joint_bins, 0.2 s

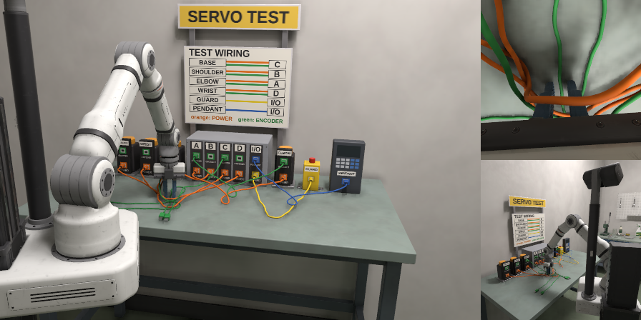R joints -67 45 99 0 37 -17, 282 513 13, 0 0 -100, 99 -11 0, 18. Torso joints 535. Base. Camera 198 -933 557, 23 94 -27, 97 -23 2

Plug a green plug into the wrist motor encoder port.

128 128 128 128 128 128 42 128 128 128 128
